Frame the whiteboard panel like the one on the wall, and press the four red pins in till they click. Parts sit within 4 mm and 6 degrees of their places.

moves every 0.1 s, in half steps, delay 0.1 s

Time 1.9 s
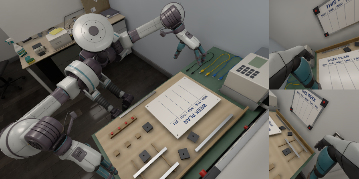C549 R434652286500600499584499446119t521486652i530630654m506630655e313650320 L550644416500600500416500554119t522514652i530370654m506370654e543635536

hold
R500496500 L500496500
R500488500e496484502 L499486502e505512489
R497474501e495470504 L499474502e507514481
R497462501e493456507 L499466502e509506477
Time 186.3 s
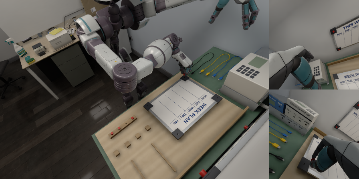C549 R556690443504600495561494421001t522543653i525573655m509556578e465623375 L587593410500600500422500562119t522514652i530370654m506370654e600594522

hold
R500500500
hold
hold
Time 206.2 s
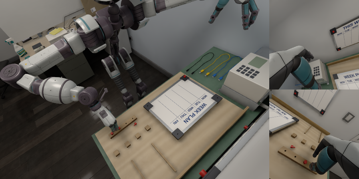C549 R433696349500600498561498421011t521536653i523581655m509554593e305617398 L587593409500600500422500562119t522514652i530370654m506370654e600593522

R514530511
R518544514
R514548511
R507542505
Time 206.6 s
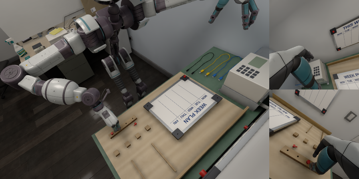C549 R435701350500600498561498421011t521536653i523581655m509554593e308617394 L587593410500600500422500562119t522514652i530370654m506370654e600593522

R502532502
R502518502
hold
hold
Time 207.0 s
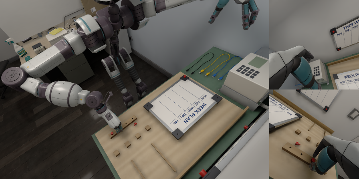C549 R437708351500600498561498421011t521536653i523581655m509554593e310618392 L587593409500600500422500562119t522514652i530370654m506370654e600593522

hold
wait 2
R498498498
hold
hold
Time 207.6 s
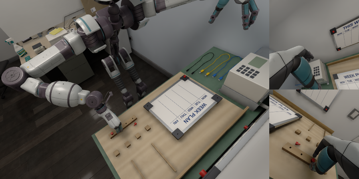C549 R437708351500600498561498421011t521536653i523581655m509554593e310618392 L587593409500600500422500562119t522514652i530370654m506370654e600593522

hold
Rt500504500i501495500
Rt500506500i501493500
Ri501493500
Rt500505500i501493500
Rt500501499i500497499
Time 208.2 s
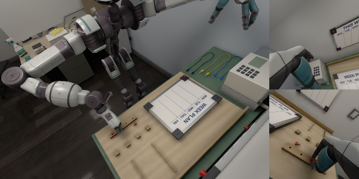C549 R437708351500600498561498421004t521540653i524575655m509554593e310618392 L587593409500600500422500562119t522514652i530370654m506370654e600593522

Rt501508498i502491497m500500498
Rt502516495i503484494m500499496
Rt502522493i503479492
Ri503480492m500500496
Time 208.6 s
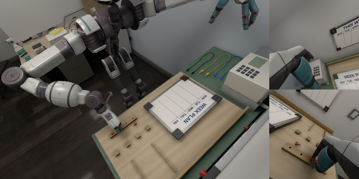C549 R437708351500600498561498421001t522541653i525572655m509554591e310618392 L587593409500600500422500562119t522514652i530370654m506370654e600593522

Ri503479492m500500496
Ri504479492m500500496
Rt503515495i503485495m500500496
Rt502509497i501491497m500500496
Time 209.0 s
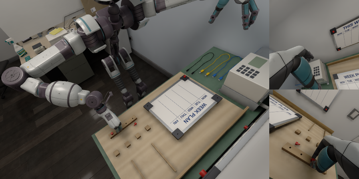C549 R437708351500600498561498421000t520542653i524572655m509554586e310618392 L587593409500600500422500562119t522514652i530370654m506370654e600593522

R500492500m500500496
R500478500t503509498m500500496
R500458498m500501497
R502440500
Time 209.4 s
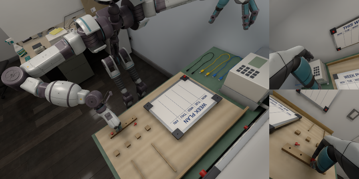C549 R436706351500600498561498421001t521542653i524572655m509554581e309618393 L587593409500600500422500562119t522514652i530370654m506370654e600593522

R517434497500500502500
R545438490m500501499
R576456484500500500500t502511497i502490497e559484438
R596482479e582480422
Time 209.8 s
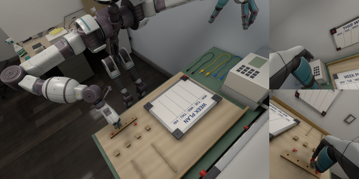C549 R438695351500600497561498421002t522541653i524572655m509555580e310616391 L587593410500600500422500562119t522514652i530370654m506370654e600593522

R604496477498500500500e595482418
R606502479t502512497i502489497e598486423
R604498479t502513496i502488496
R604498479t502514496i502486496
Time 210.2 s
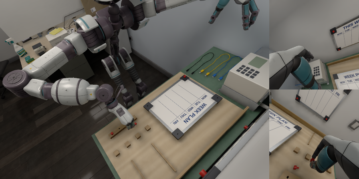C549 R461691346500600497561498421002t522542653i525573655m509556579e329613375 L587594409500600500422500562119t522514652i530370654m506370654e600594522

R603500481496500497500t502516495i502484494
R604500479t502517494i502482493e605496453
R604500477t503520493i503480492e602492458
R604498477t503521493i503480492e605492463
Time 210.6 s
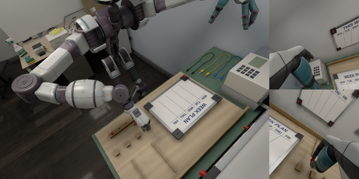C549 R480690343501600496561496421001t521542653i525572655m509556579e351612363 L587593409501600500422500562119t522514652i530370654m506370654e600593522

R604500479e604498469
R603500481496500497500e603500475
R604498479e599500480
R604500479e599502484
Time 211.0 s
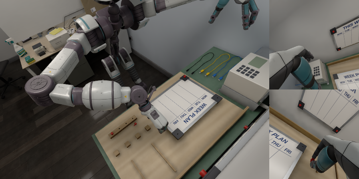C549 R505690338502600496561496421001t521542653i524572655m509556579e373610357 L587593409501600500422500562119t522514652i530370654m506370654e600593522

R591498481e585504490
R570500487e566504494
R542498492
R519500495
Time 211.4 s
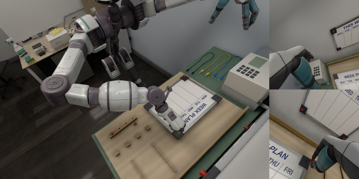C549 R524690335502600496561495421001t521542653i524572655m509556579e391611354 L587593409500600500422500562119t522514652i530370654m506370654e600593522

Rt503515495i502486495
R500500500498500498500t503509498i501491498
hold
hold
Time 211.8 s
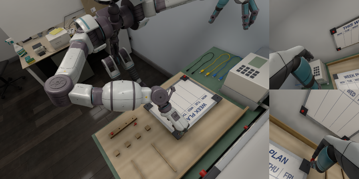C549 R527690335503600495561494421001t521542653i524573655m509556579e394611354 L587593409500600500422500562119t522514652i530370654m506370654e600593522

Ri502490497
hold
R498500500
hold
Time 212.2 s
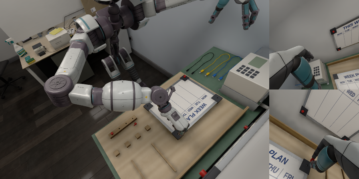C549 R527690335503600495561494421002t522542653i524573655m509556579e394611354 L587593409500600500422500562119t522514652i530370654m506370654e600593522

hold
R500502502
hold
R500500500
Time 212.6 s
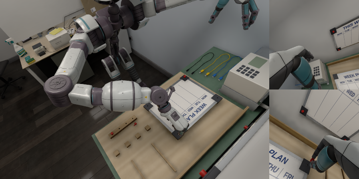C549 R527690335503600495561494421002t522542653i525573655m509556579e394611354 L587593409500600500422500562119t522514652i530370654m506370654e600593522

R500502500
R500516500
R498534500502500500500
R496540499
R498534500e500512500
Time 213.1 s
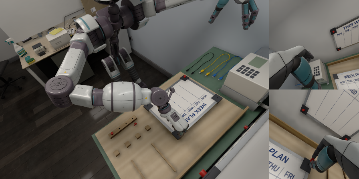C549 R527694335503600495561495421002t522542653i525573655m509556579e394613354 L587593410500600500422500562119t522514652i530370654m506370654e600593522

R500524500e500506500
R500516500e502504500
R500510500
R500508500
